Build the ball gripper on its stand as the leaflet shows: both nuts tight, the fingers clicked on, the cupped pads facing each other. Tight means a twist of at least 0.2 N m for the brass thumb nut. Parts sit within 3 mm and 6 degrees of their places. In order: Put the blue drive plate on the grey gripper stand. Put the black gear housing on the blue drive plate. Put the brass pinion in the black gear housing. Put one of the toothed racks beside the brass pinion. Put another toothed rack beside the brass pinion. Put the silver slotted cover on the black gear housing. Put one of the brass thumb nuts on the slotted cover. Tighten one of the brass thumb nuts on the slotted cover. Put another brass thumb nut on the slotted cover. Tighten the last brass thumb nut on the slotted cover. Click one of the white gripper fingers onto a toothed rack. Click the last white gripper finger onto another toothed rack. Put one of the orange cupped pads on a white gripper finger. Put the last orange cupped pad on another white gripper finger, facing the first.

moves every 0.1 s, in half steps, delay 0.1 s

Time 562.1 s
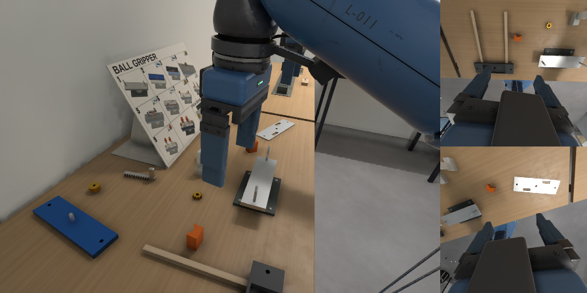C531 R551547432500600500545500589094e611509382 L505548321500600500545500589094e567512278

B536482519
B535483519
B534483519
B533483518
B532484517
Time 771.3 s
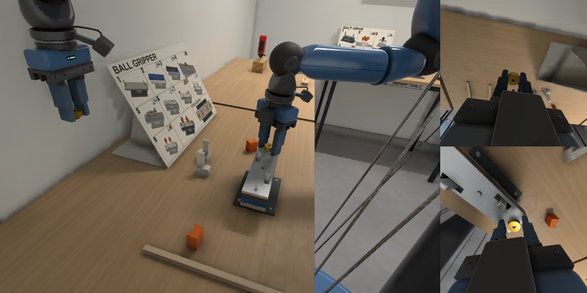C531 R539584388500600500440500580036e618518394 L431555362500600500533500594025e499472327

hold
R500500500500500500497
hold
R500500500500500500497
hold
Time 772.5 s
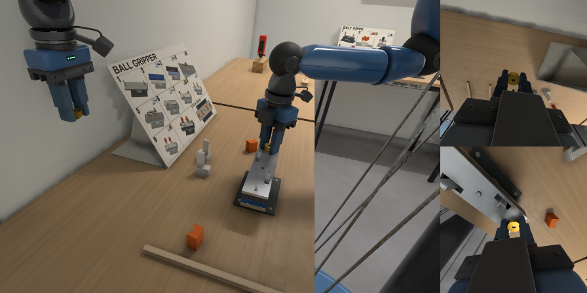C531 R539584388500600500440500580025e618518394 L431555362500600500533500594025e499472327

R500498500500500500497
R500498500500500500497
R502498499500500500497
R502498499500500500497
R502498499500500500497
R500498500500500500497
R500498500500508500497
R500500500500538500500
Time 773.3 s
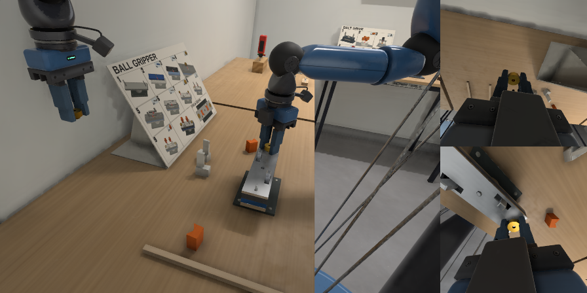C531 R539584388500600500442500581025e618518394 L431555362500600500533500594025e499472327

R500500500500566500500
R503500501500576500500
R500500500500578500500
R500500500500578500500
R500498500500574500500
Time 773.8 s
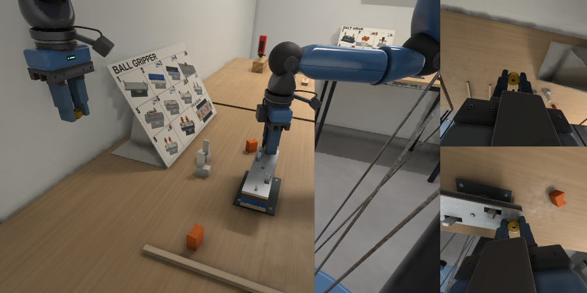C531 R539584388500600500507500600026e618518394 L431555362500600500533500594025e499472327

R500498500500554500500
R500500500500534500497
R500500500502528499500
R500500500500500500500
hold
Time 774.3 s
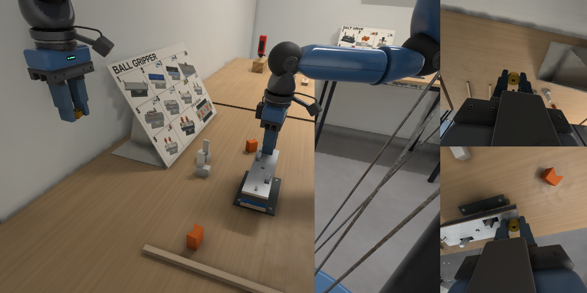C531 R539584388500600500536500593026e618518394 L431555362500600500533500594025e499472327

hold
hold
hold
R500500500500500500514
hold
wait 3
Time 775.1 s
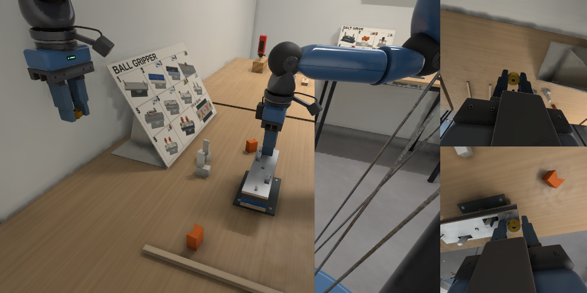C531 R539584388500600500534500594039e618518394 L431555362500600500533500594025e499472327

hold
hold
R502498499500492500500
R502498499500458500500
R501500502500424500500
R501500502500412500500
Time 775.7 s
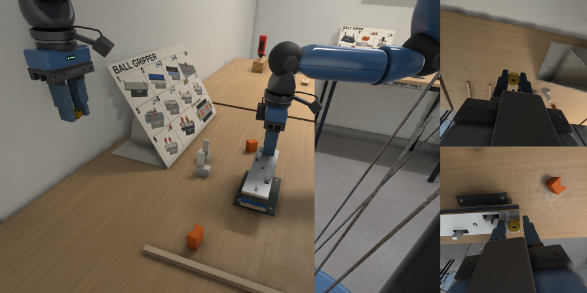C531 R539584388500600500503500600039e618518394 L431555362500600500533500594025e499472327

R500500500500418500500
R500500500500450500500
hold
R502498499
hold
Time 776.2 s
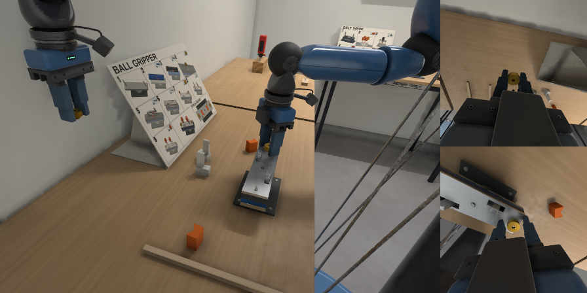C531 R539584388500600500465500594039e618518394 L431555362500600500533500594025e499472327

hold
R500500500500500500492
hold
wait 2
R500500500500500500492
hold
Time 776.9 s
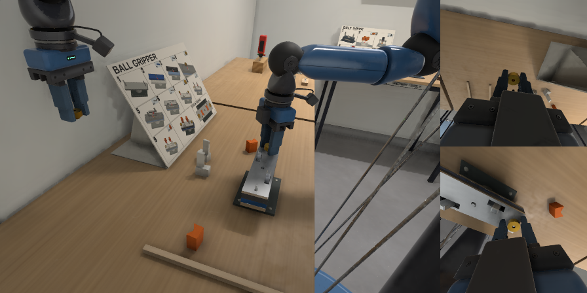C531 R539584388501600500465500594025e618518394 L431555362500600500533500594025e499472327

R500500500500500500492
hold
hold
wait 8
R500500500500502500500
R500500500500510500500
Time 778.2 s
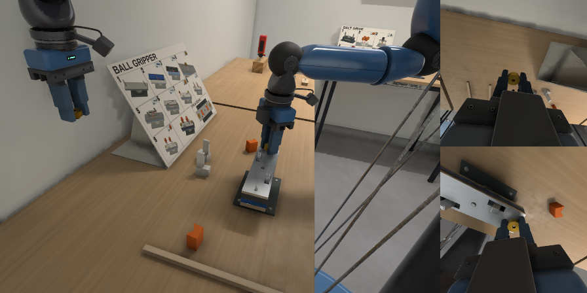C531 R539584388501600500465500594024e618518394 L431555362500600500533500594025e499472327

R500500500500518500500
R500500500500522500500
R500500500500518500500
R500500500500512500500
R500500500500508500500
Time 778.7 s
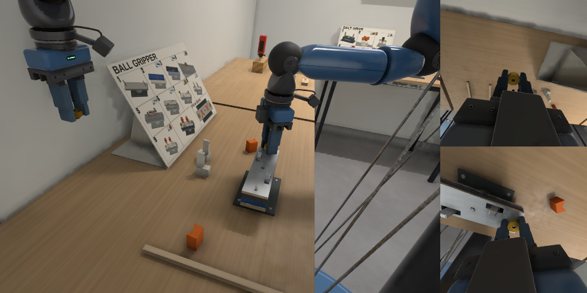C531 R539584388501600500479500598024e618518394 L431555362500600500533500594025e499472327

R500500500500500500500
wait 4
R500500500500498500515
hold
hold
R500500500500500500500
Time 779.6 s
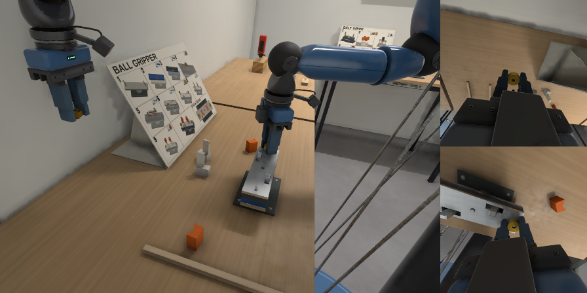C531 R539584388501600500479500598034e617518394 L431555362500600500533500594025e499472327

hold
hold
R502494499 L506500498
R502488499 L515500497
R500480500 L530502495
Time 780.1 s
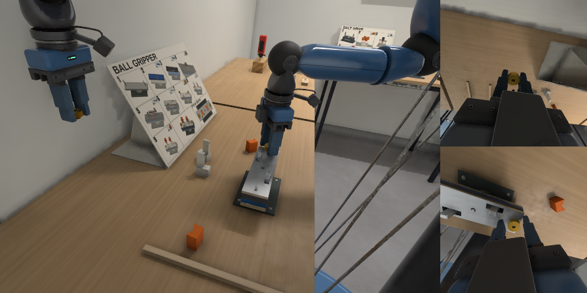C531 R539583388501600500479500598039e618518394 L432555362500600500533500594025e501477326

R501472502 L542504491
R498464501501502502500 L555506490
R492460503501506502500 L565506490
R480468506498510501500 L570508490
R466480510500516500500 L572508489
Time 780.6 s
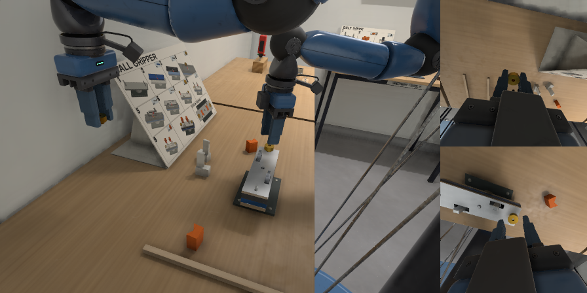C531 R536574389499600499483500599039e616518394 L448556360499600500533500594025e517497320

R457490514500520500500 L572510489
R453498517500522500500 L570510490
R452500518500524500500 L570508490
R451498516500526500500 L570506490
R452500515500526500500 L570506487
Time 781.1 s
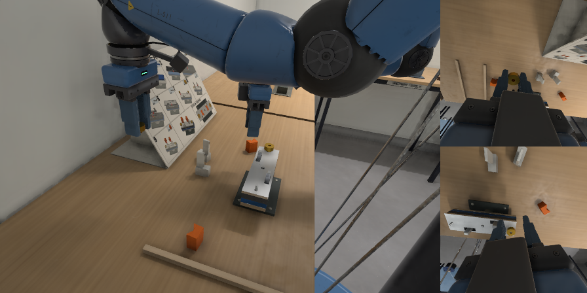C531 R523573393500600499505501600039e603519393 L468558357499600500533501594025e534509313

R452502515500524500503 L570506487
R451502516500524500500 L570508487
R451500516501524502500 L569508485501498497500
R451498516501524502500 L568508486
R451498516500524500500 L568508486
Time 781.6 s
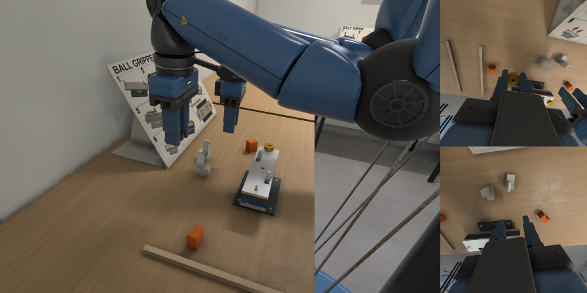C531 R510573398499600500529500596042e589518393 L487560353500600500532500595025e549516306

R449500514500524500500 L570508487
R449502514500524500500 L570508487500500500500
R453504517500524500500 L572508489
R459506518501522502500 L569508488
R468516514501516502500 L569508488
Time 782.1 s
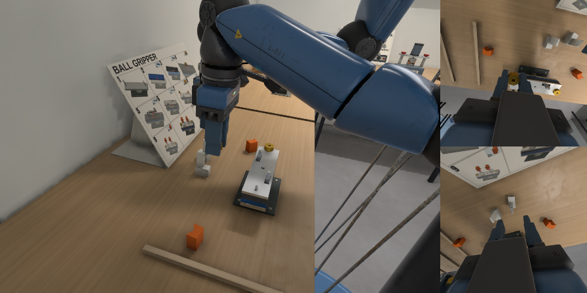C531 R496574402499600500550500587042e576515395 L506562350500600500532500595025e563519296

R478528507500512500500 L569510488
R488538503 L564522489
R495544503 L554532491
R498542501 L542534494
R499534498 L531532496
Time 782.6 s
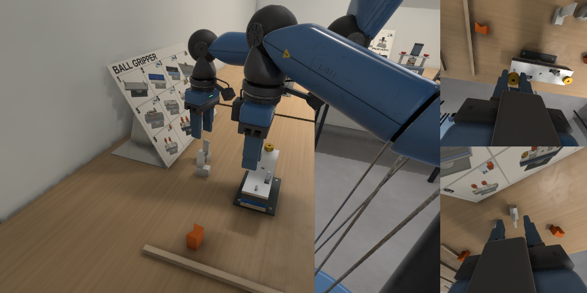C531 R493585403500600500554500584042e571514396 L522569347500600500532500595025e573519286

R499522498 L521522498
R500512500 L512510499
R500506500 L506504501
hold
L500500500
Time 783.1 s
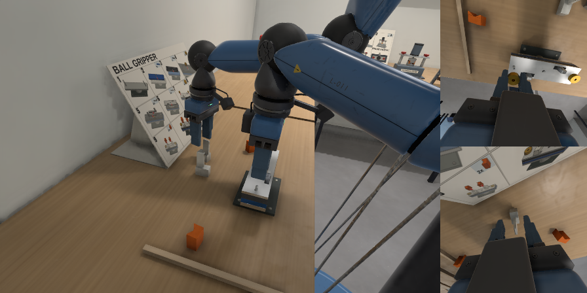C531 R493588403500600500554500584042e571513396 L525572347500600500532500595025e574519284

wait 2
L500502500
L500506500
L498512501
L498518501
L501520502
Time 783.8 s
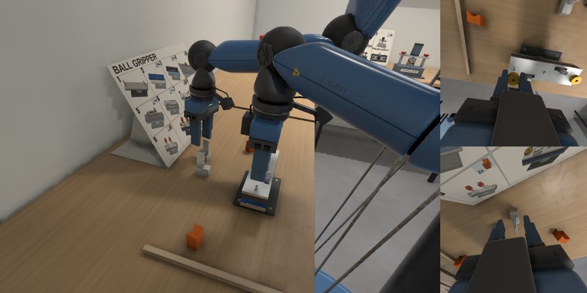C531 R493588403499600500554500584042e571513396 L525575347500600500532500595025e574519284

L501518502
L500514500
L500512500
L502508499
L502504499
